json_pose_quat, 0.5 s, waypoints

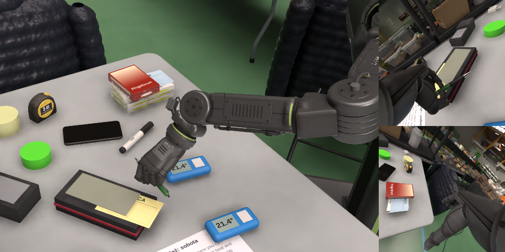R 566 -47 301, 0 0 -100, 100 0 0, 81, tips 13 -10 103, 18 89 104, 3 89 105, -11 90 102, -24 88 86. L 546 512 78, 9 -9 -99, -64 -77 1, 0, tips 14 -30 90, 16 -47 92, 5 -37 54, -8 -35 48, -18 -34 44. Camera 378 1234 817, 10 -78 -62, -98 -17 6
{"right": {"position": [0.566, -0.047, 0.301], "rotation": [0.000, 0.707, 0.707, -0.001], "gripper": 0.081, "thumb": [0.013, -0.010, 0.103], "index": [0.018, 0.089, 0.104], "middle": [0.003, 0.089, 0.105], "ring": [-0.011, 0.090, 0.102], "little": [-0.024, 0.088, 0.086]}, "left": {"position": [0.546, 0.512, 0.078], "rotation": [0.026, 0.939, -0.339, 0.056], "gripper": 0.000, "thumb": [0.014, -0.030, 0.090], "index": [0.016, -0.047, 0.092], "middle": [0.005, -0.037, 0.054], "ring": [-0.008, -0.035, 0.048], "little": [-0.018, -0.034, 0.044]}}

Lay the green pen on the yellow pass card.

{"right": {"rotation": [0.000, 0.707, 0.707, 0.000]}, "left": {"position": [0.586, 0.560, 0.048], "rotation": [0.012, 0.976, -0.211, 0.058], "thumb": [0.015, -0.033, 0.089], "index": [0.016, -0.044, 0.090], "middle": [0.005, -0.038, 0.055], "ring": [-0.008, -0.035, 0.049]}}
